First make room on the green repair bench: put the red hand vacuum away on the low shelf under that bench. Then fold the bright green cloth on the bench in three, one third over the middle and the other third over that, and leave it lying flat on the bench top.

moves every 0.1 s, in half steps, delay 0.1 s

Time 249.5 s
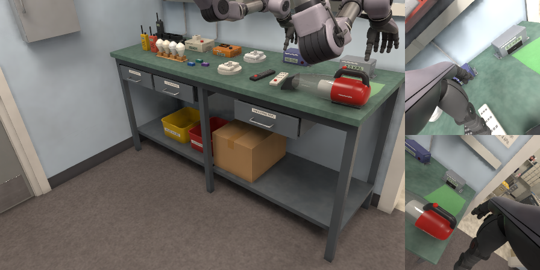C530 R646587525500600500569500572096t515488623i526605624m505606625r484606622l460602603e572554451 L600603627500600501431500427096t515512623i526395624m505394625r484394622l460398603e510547573

hold
B499505500
B496518500
B493532500
B491538500
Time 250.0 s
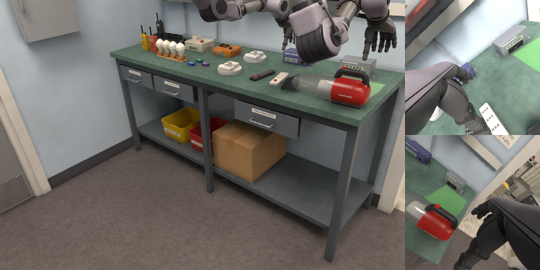C530 R643587527500600500569500572096t515488623i526605624m505606625r484606622l460602603e570553452 L597603629500600500431500427096t515512623i526395624m505394625r484394622l460398603e508547574

B493530500
B496515500
hold
hold
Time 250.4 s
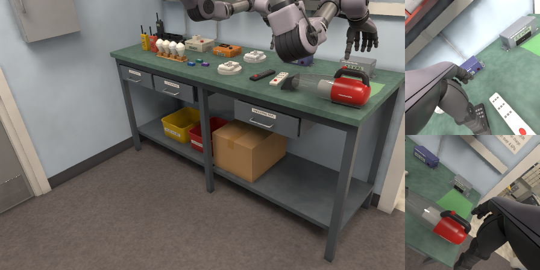C530 R632588533500600500569500572096t515488623i526605624m505606625r484606622l460602603e559554459 L587603635500600501431500427096t515512623i526395624m505394625r484394622l460398603e497547581

hold
hold
hold
R501500501501500501500t500502501i500499501m500498500r500498500l500499501 L478496517504496499500
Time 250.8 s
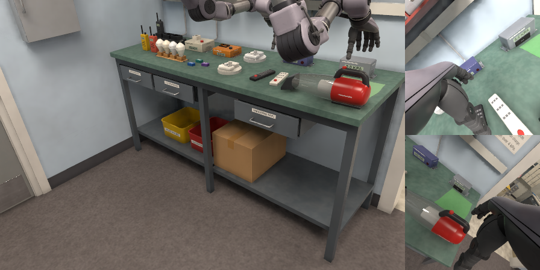C530 R633587532500600500569500572096t515488623i526605624m505606625r484606622l460602603e559554458 L588603634500600501431500427096t515512623i526395624m505394625r484394622l460398603e497547580

R503500506t500505501i500495501m500495500r500495500l501496502 L450494534510490496500
R504502507503500503500t500508501i499492501m500492500r501492500l501494503 L423494543516488497500
R504502507503500503500t500509501i499491500m500490500r501490500l502493503 L410492543519486497500
R505502506504500504500t500510500i500495499m500489500r501490500l501494503 L399492537520486498500
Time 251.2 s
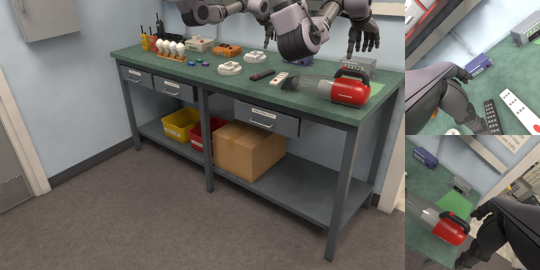C530 R634588533498600501569500572088t515495624i525596627m505600625r485599622l461597606e560553459 L576602641502600509436508423096t515512623i526395624m505394625r484394622l460398603e490552579

R504502510504500504500t500511500i500497498m500489500r501489500l501494502 L392494530520488501500
R505502509504500504500t500510500i500496499m500490500r501490500l501493502 L390496515517490504500
R507500510504500504500t500504500i499493500m500495500r500495500l502492502 L392498505515492505500
R507500510504500504500t500503500i500496500m500497500r500497500l501495501 L393504494514492506500
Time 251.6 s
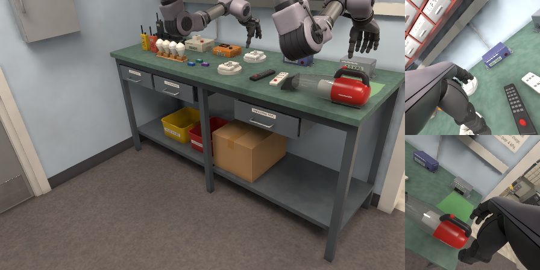C530 R635588535495600504569500572066t515507625i524590626m505587625r486586622l463588609e562553460 L554600647500598521443518420096t515512623i526395624m505394625r484394622l460398603e473559573

R507502510505500503500i500496500 L392510484512494508500
R506502513507500505500t500503500i500500499 L394514474511496509500
R508502512505500506500t500511500i500495500m500496500 L398518468508498512500
R509500513505500506500t500501500i500499500m500499500 L403522461504500513500
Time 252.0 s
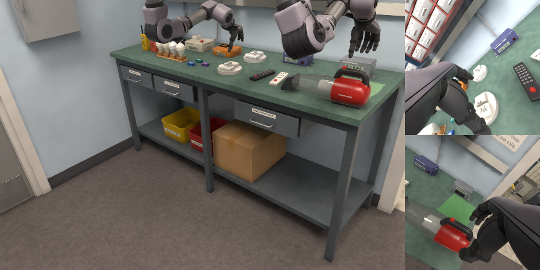C530 R636588538491599508569500572061t515510624i524586625m505585625r486585622l464585609e564553461 L531602643494595530445522420096t515512623i526395624m505394625r484394622l460398603e454562565

R506502513505500506500t500498500i500499500 L406526455502502514500
R506502513505500506500 L408532451498502515500
R509502513505500506500m500501500 L411534448496500517500
R509502513507500505500 L415536447495502515500
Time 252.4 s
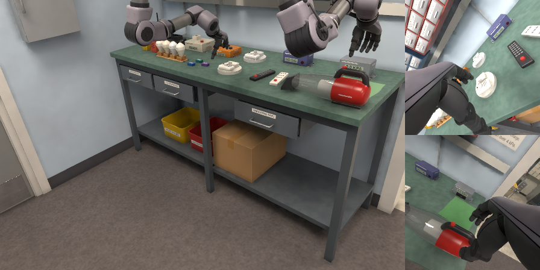C530 R637589541487598512569500572059t515510625i524584625m505584625r486585622l464585609e566552463 L511608634485594530442516420096t515512623i526395624m505394625r484394622l460398603e437560557

R509502513507500505500 L414540443493502517500
R506504513505500506500 L415540442492502518500
R508502515505500506500 L418540442491502516500
R508502515505502506500 L417542440489502518500
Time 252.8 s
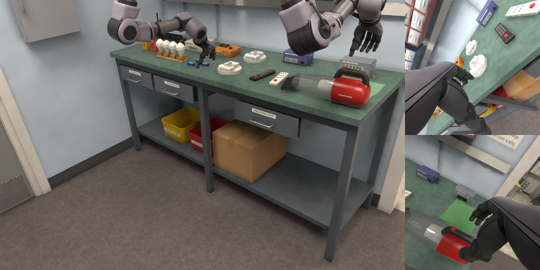C530 R639589544483597516569500572060t515510625i524584625m505584625r486585622l464585609e569552465 L494616622474593526439506421096t515512623i526395624m505394625r484394622l460398603e423555549

R506502513505502506500 L418542442489502518500
R508502512507500505500 L418540439488502519500
R507502510507500505500 L420538440486502518500
R507502510505500506500 L418538439486500518500
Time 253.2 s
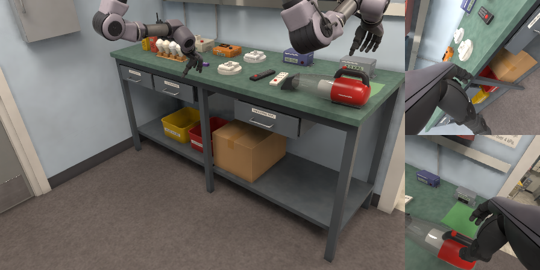C530 R640590546479596521569500572060t515510625i524584625m505584625r486585622l464585609e570552468 L476624609463591520438492422096t515512623i526395624m505394625r484394622l460398603e413549543

R505502512504500504500 L418536439488500516500
R507502510504500504500 L418532436486500518500
R505502509504500504500 L418530436486502518500
R507500507503500503500 L418530436486502518500
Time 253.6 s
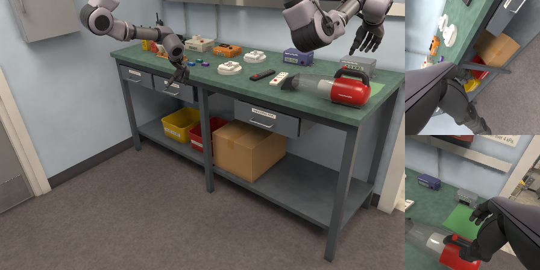C530 R641590549475594524569500572060t515510625i524584625m505584625r486585622l464585609e572551470 L458631596452587511440477423096t515512623i526395624m505394625r484394622l460398603e405543538

R504500507503500503500 L416528433485500519500
R501502507503500503500 L414524434485500519500
R503502506503500503500 L418520436486500518500
R504500504 L418518436486500518500
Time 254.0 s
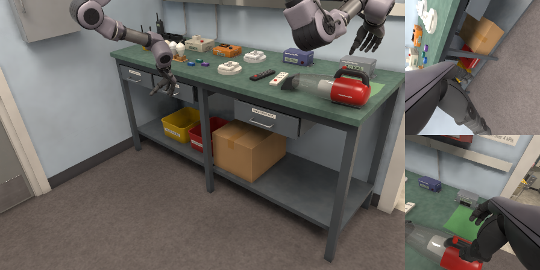C530 R642590550473593525569500572060t515510625i524584625m505584625r486585622l464585609e573551471 L441636582441581503443462427096t515512623i526395624m505394625r484394622l460398603e399536534

R504500504501500501500 L425514441488500516500
R504500504501500501500 L440510454489500512500
L458506468492500510500
R501500501 L480502483
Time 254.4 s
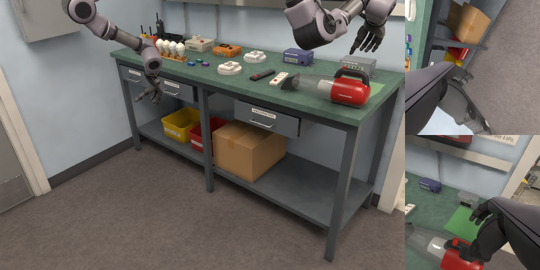C530 R643590551472592526569500572060t515510625i524584625m505584625r486585622l464585609e574550472 L426639571434575497448451431096t515512623i526395624m505394625r484394622l460398603e394531531

L493502493
hold
hold
R500500500501500501500
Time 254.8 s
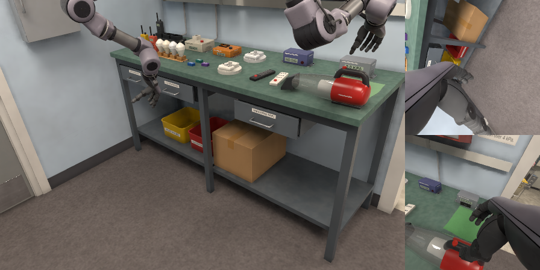C530 R643590551472592526569500572060t515510625i524584625m505584625r486585622l464585609e574550472 L425639570432574497448449431096t515512623i526395624m505394625r484394622l460398603e394530531

hold
R496516501t500503500i500496500m500496500r500497500l501497500
R490542507501500499500t500504500i500498500m500499500r500495500l501495500
R485564511t501516498i499492499m500496499
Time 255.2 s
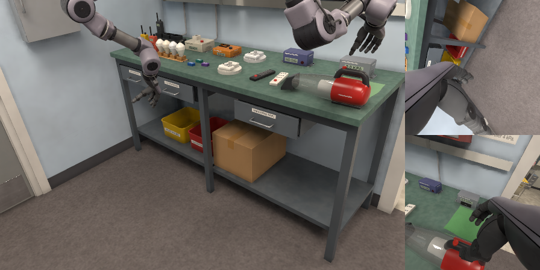C530 R642592552472592527569500572057t515511625i524582625m505583625r486583622l464583610e574551472 L425639570432574496448449431096t515512623i526395624m505394625r484394622l460398603e394530531

R485572511t500501500i500498500m500498500r500499500l500499500
R491566508t500506499i500496500m500497500r500499500
R496560504t499495501i500501501
R499554501l500499500
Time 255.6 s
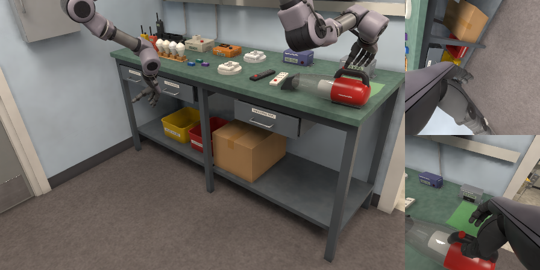C530 R640606554472592528569500572046t516518624i523578625m505580625r486580622l465581610e570553477 L425639570432574497448449431096t515512623i526395624m505394625r484394622l460398603e394530531

R500550500
R500536500t500498500
R499518501
hold
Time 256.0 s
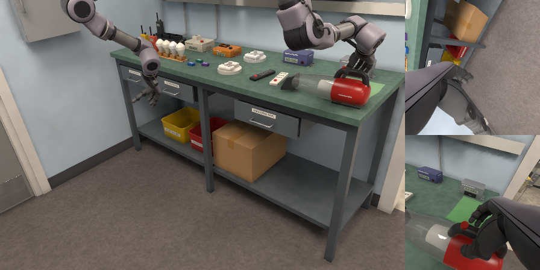C530 R640615554472592528569500572049t515515625i523579626m505579625r486580622l465580609e570554481 L425639570432574497448449431096t515512623i526395624m505394625r484394622l460398603e394530531

hold
hold
Rt500504500i500496500m500497500r500496500l501497500
Rt500505500i500495500m500495500r500495500l501496500
Rt500505500i499494500r500495500l501496500
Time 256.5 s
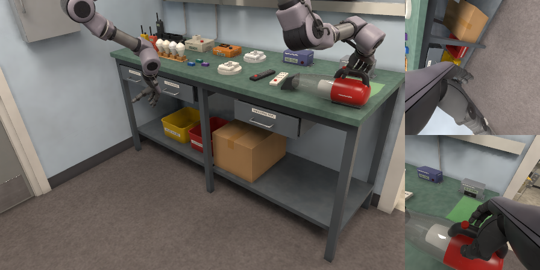C530 R639615554472592528569500572046t515516625i523577626m505578625r486578622l465578609e569554481 L425639570432574496448449431096t515512623i526395624m505394625r484394622l460398603e394530531

Rt500505500i499494500m500495500r500495500l501496500
Rt500504500i499494500m500495500r500495500l501496500
Rt500504500i499494500m500495500r500495500l501496500
Rt500505500i499494500m500495500r500495500l501496500
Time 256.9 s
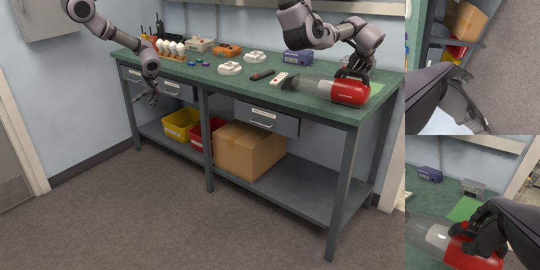C530 R639615554472592528569500572034t515521625i522570626m505571625r487571622l467573609e569554481 L425639570432574496448449431096t515512623i526395624m505394625r484394622l460398603e394530531

Rt500505500i499494500m500495500r500495500l501495500
Rt500505500i499493500m500495500r500495500l501495500
Rt500505499i499493499m500495500r500495500l501495500
Rt500505499i499493499m500495500r500495500l501495500
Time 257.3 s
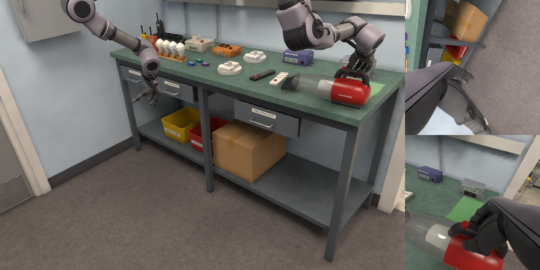C530 R639615554472592528569500572021t515527625i522562626m505565625r488565622l468567610e569554481 L425639570432574496448449431096t515512623i526395624m505394625r484394622l460398603e394530531

Rt500505500i500498499m500495500r500495500l501495500
Rm500495500r500494500l501494500
Rt500498500m500495500r500494500l501494500
Ri500499500m500495500r501494500l501494500
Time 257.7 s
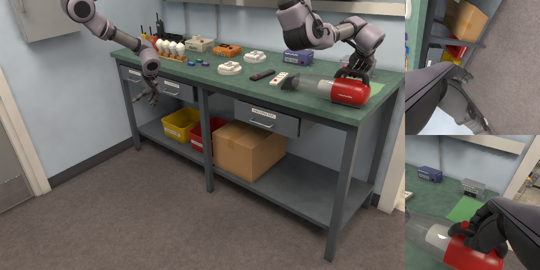C530 R639616554472592527569500572014t515531625i522561626m505559625r488559622l469560610e569554481 L425639570432574496448449431096t515512623i526395624m505394625r484394622l460398603e394530531

Rm500495500r501494500l501494500
Rm500495500r500495500l501495500
Rt500502500i500498499m500500499r500498500l500498499
Rt501516496i499491497m500498498l500497499
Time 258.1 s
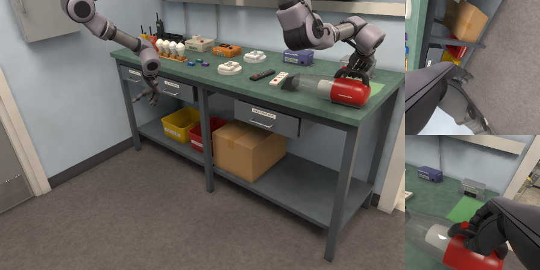C530 R640615554472592527569500572014t515528624i522561626m505553626r489552622l470555610e569554481 L425639570432574496448449431096t515512623i526395624m505394625r484394622l460398603e394530531

Rt503529489i499485494m500495496
Rt504536484i498480492m500491496
Rt504532485m500492496l500497499
Rt505531485i498479491m500492496r500499499l500496499
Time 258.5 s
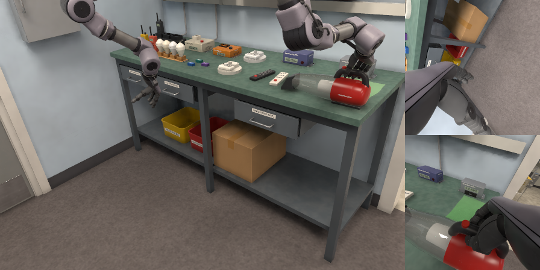C530 R639616554472592527569500572005t515535623i521559625m505551624r489552622l470555609e569554481 L424639570432574496448449431096t515512623i526395624m505394625r484394622l460398603e394530531

Rm500493497l500496499
Rl500496499
Rt505530486l500496499
R503496500
hold
hold
R506492500
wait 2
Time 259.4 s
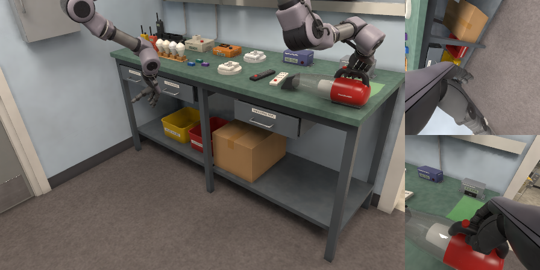C530 R639616554472592527569500572005t515535623i522559625m505551624r489551621l470554609e570554481 L424639570432573496448449431096t515512623i526395624m505394625r484394622l460398603e394530531

hold
R504476499504502504500
R504456499509502510500
R506442497514500512500
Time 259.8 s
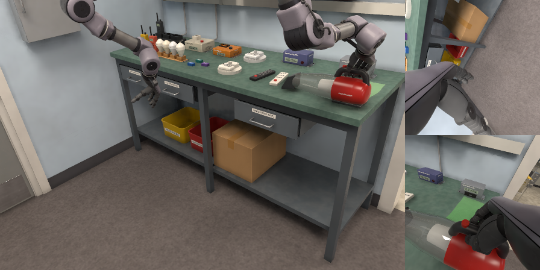C530 R639614554470591529570500572005t515535623i522560625m505551624r489551621l471554609e570554481 L424639570432573496448449431096t515512623i526395624m505394625r484394622l460398603e394530531

R502438493514500512500i498477490r500501501l500497499
R484448479509500510500
R465464461508500509500i498476489m500495497r500503503l499500500
R446484443
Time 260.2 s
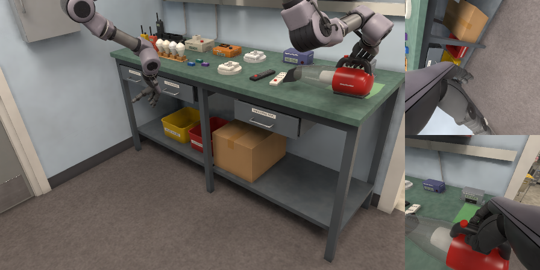C530 R637603551465587535570499572006t516535623i522560626m505550624r489550619l471551608e572552473 L425639570432574496448449431096t515512623i526395624m505394625r484394622l460398603e394530531

R440492433
R438494434
R438494434l499499500
R436494434l499499500
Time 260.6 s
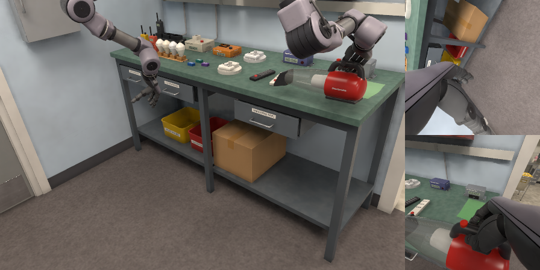C530 R625602538465587535570499572006t515535623i522560626m505550624r489549619l471552609e565550453 L424639570432574496448449431096t515512623i526395624m505394625r484394622l460398603e394530531

R436494434501500504500l499499500
R437494433i498476488l499499500
R440494436l499499500
R448496445l499499500
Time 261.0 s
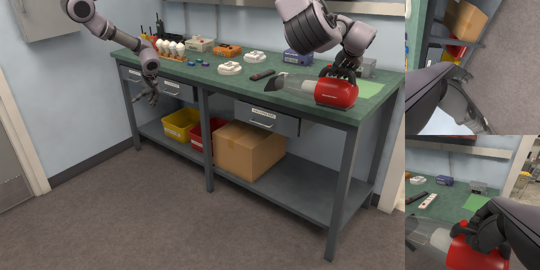C530 R610602522465587535570500572006t515535623i522560626m505550624r489549619l471552609e558538429 L424639570432574496448449431096t515512623i526395624m505394625r484394622l460398603e394530531

R457496458r500504503l499498499
R477494478t503531485l499498499
R493494493l499499500
Ri498476488l498500500
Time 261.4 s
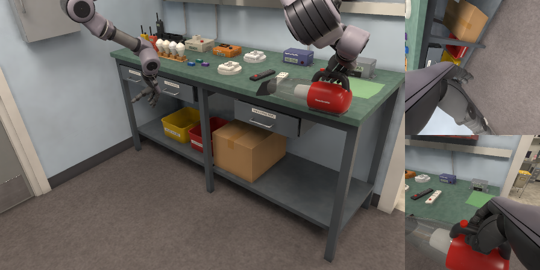C530 R604602516464587535570500572005t515535623i522560626m505550624r489549619l471552608e556532423 L424639569432573496448449431096t515512623i526395624m505394625r484394622l460398603e394530531

Rl498499500
R501494499504500504500l498498500
Rl498499500
R503496500504500504500l498498499
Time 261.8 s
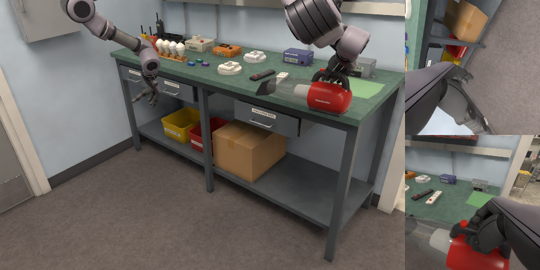C530 R604602516464586535570500572005t515535623i522560626m505550624r489550620l471553609e556531423 L424639570432574496448449431096t515512623i526395624m505394625r484394622l460398603e394530531

R501500501l498497499 L500506500
R501506501504500504500i498475488l498499500e507506496 L500512500e499512501
R503514500l498500500e507514493 L501520501e499522501
R503520500t505531486l498499500e507522493 L503526500e497530500
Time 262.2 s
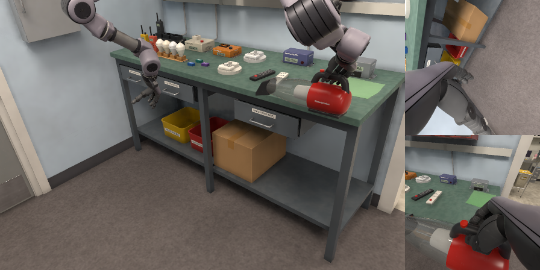C530 R604604517463586536570500572005t515535623i522560626m505550624r489550620l471552609e556532423 L424641570432574496448449431096t515512623i526395624m505394625r484394622l460398603e394531531

R501526499l498499500e506526495 L501532499e499534501
R500532500l498499500e504532496 L501538499e500538500
R501540499l498498500e501538499 L500546500e501544501
R501542501m500496498l498498500e501542501 L501550501e504546502
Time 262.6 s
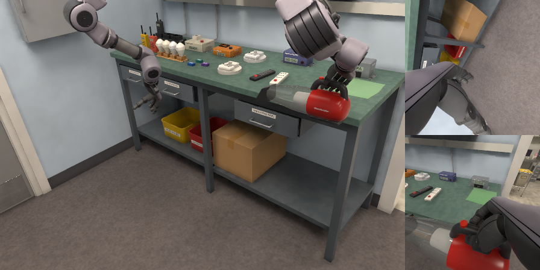C530 R604612516463586536570500572006t515534623i522560626m505550624r489550620l471553609e556539423 L424648569432574496448449431096t515512623i526395624m505394625r484394622l460398603e394537531

R503540500l498498499e503540500 L501546501e503544500
R503532500r500505504l498498499e506534497 L503540500e500540500
R503528500l498499500e507530493 L501536499e497538500
R503530500l497501500e507532493 L501538499e497538500
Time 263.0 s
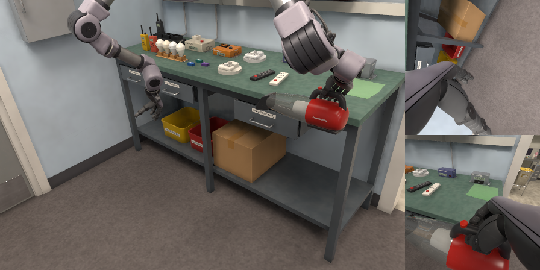C530 R604621516463586536570500572006t515534623i522560626m505550624r489550620l471552608e556548424 L424657570432574496448449431096t515512623i526395624m505394625r484394622l460398603e395546531

R501532501m500495497l497500500e506534495 L500538500e499538501
R503536500l497499500e504536496 L501542501e499542501
R501532499l497500500e506534495 L501540501e499540501
R503532500l497499500e506532495 L503538500e499540501
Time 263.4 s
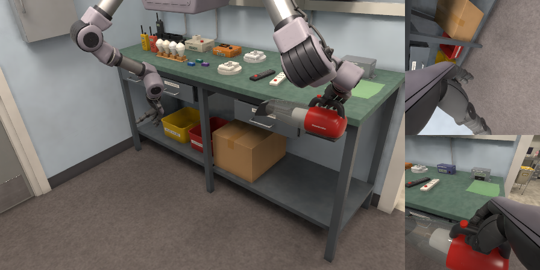C530 R604629517463586536570500572006t515534623i522560626m505550624r489550620l471553609e556557424 L424666570432574496448449431096t515512623i526395624m505394625r484394622l460398603e395555531

R503530500l497499500e506532495 L501536499e497538500
R501532501l497499500e506534495 L500538500e497540500
R501530499l497499500e506532495 L500538500e499540501
R501534499l497499500e504534496 L503540500e500540500
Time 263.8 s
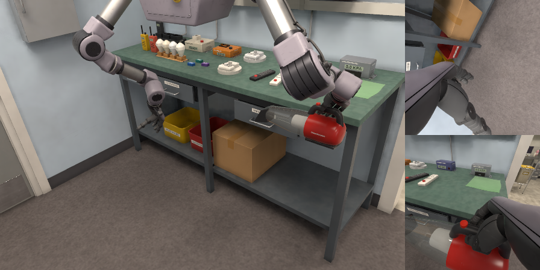C530 R604637517463586536570500572006t515534623i522560626m505551624r489550620l471553609e556565424 L424673570432574496448449431096t515512623i526395624m505394625r484394622l460398603e395563531

R503532500l497499500e506532495 L503538500e500540500
R501530501l497499500e506532495 L501536499e499538501
R501530501i498474487l497499500e506532495 L500540500e499540501
R501534499l497499500e504534496 L500542500e500542500
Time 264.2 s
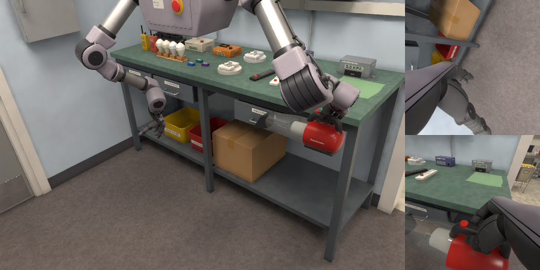C530 R604645517463586536570500572006t515534623i522560626m505551624r489550620l471554609e556573424 L424682570432574496448449431096t515512623i526395624m505394625r484394622l460398603e395571531

R501532499l497499500e506532495 L503538500e499540501
R503532500l497499500e506532495 L503538500e499540501
R503532500l497499500e507534496 L501540501e499540501
R503530500l497499500e507532493 L501538501e499538501
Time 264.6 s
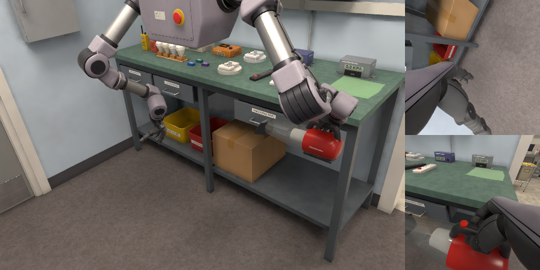C530 R604654516463586536570500572006t515534623i522560626m505551624r489550620l471554609e556581424 L424690570432574496448449431096t515512623i526395624m505394625r484394622l460398603e395579531

R503530500m500496498l497499500e506532495 L503536500e499538501
R503534500l497499500e504534496 L501540499e500540500
R501530501l497498500e506532495 L501538499e497538500
R500530500l497498500e507532493 L501538501e497540500
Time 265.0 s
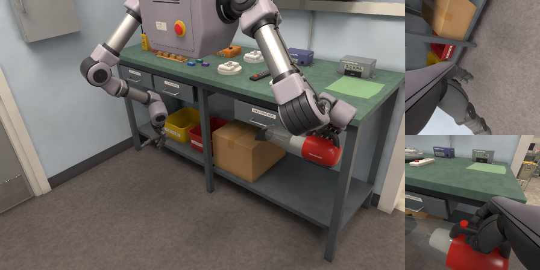C530 R604663517463586536570500572006t515534623i522560626m505551624r489550620l471554609e556591424 L424699570432574496448449431096t515512623i526395624m505394625r484394622l460398603e395589531

R501532499l497498500e507532493 L501538501e497540500
R503538500l497498499e506538497 L501544499e500542500
R503536500l497498499e506538497 L501542499e500542500
R503532500l497499500e506534495 L503540500e499540501
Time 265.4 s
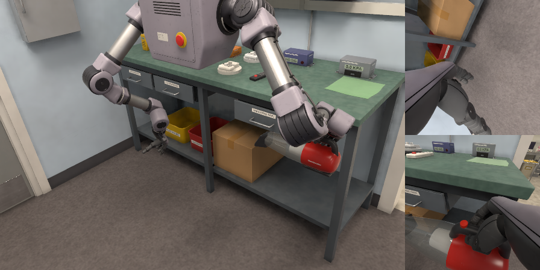C530 R604670517463586536570500572006t515534623i522560626m505551624r489550620l471553608e556597424 L424706569432574496448449431096t515512623i526395624m505394625r484394622l460398603e395595531

R503530500l496500500e507530493 L501536501e499538501
R503530500l496500500e506532495 L501536499e499538501
R500534500l497499500e504534496 L500540500e500540500
R500530500l496500500e506532495 L501538501e499538501
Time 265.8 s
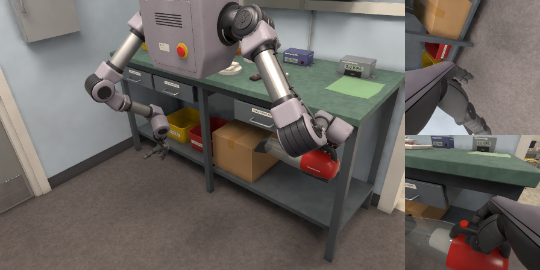C530 R604678517463586536570500572006t515534623i522560626m505551624r489550620l470554608e556605424 L424714570432574496448449431096t515512623i526395624m505394625r484394622l460398603e395603531

R503532500l496500500e506534495 L503540500e499540501
R503530500l497499500e509532495 L503536500e497538500
R503534500l497500500e506534495 L501540499e500542500
R501534499t506531486l497500500e506534495 L500542500e499542501
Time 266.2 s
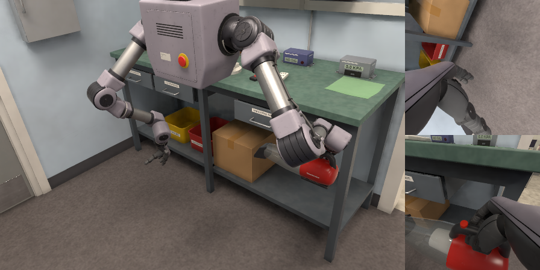C530 R604687516463586536570500572006t515534623i522560626m505551624r489550620l470555608e556615424 L424723570432574496448449431096t515512623i526395624m505394625r484394622l460398603e395613531

R503532500l497499500e506534495 L500540500e500540500
R503532500l497499500e506532495 L503538500e500540500
R503532500i498473486m500495497l499501500e506532495 L503538500e499540501
R503530500e506532495 L503538500e499540501
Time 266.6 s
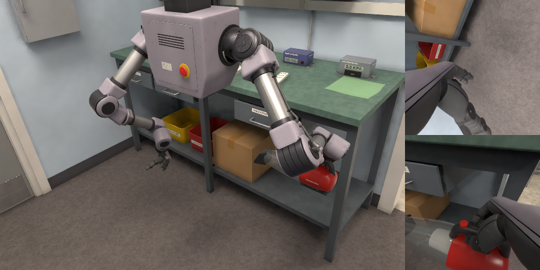C530 R604694516463586536570500572006t515534623i522560626m505551624r489550620l470555608e556621424 L424730570432574496448449431096t515512623i526395624m505394625r484394622l460398603e395620531

R503528500e507530493 L501534501e497536500
R501524501e510526491 L503530500e496536501
R501516501l499501501e512520489 L501524499e493530501
R501510499e510510491 L501518499e496520501
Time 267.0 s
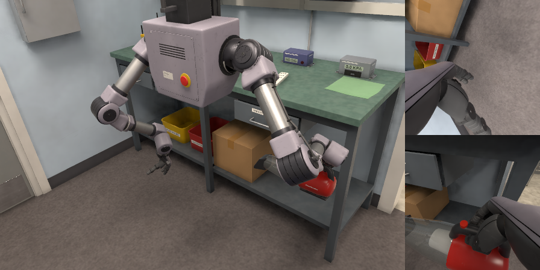C530 R604701517463586536570500572006t515534623i522560626m505551624r489550620l470556608e556629423 L424737570432574496448449431096t515512623i526395624m505394625r484394622l460398603e394627531

R501504499e504508496 Le499510501
Rl500498500e500504500
L501502501
R503494500504500504500
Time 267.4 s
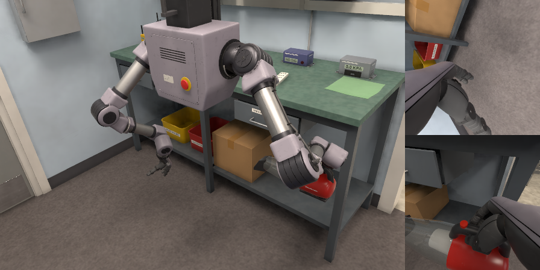C530 R604703517463586536570500572006t515534623i522560626m505551624r489550620l470556609e556631423 L424739570432574497448449431096t515512623i526395624m505394625r484394622l460398603e394630531

hold
Rl500498500
L503504500
R500502500e504502496 L503508500e500510500
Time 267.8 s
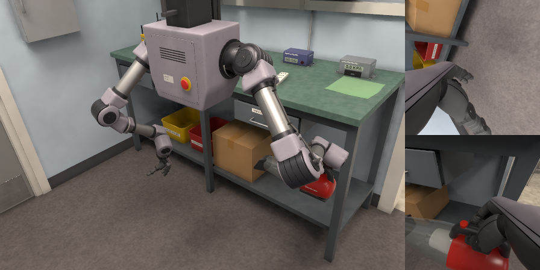C530 R604702517463585536570500572006t515534623i522560626m505551624r489550620l470555609e557631423 L424739570432574496448449431096t515512623i526395624m505394625r484394622l460398603e394630531

R503510500e504512496 L503516500e499518501
R503520500e506522495 L500526500e496528501
R503528500e506530495 L500536500e499536501
R500536500e503538497 L503544500e501542501
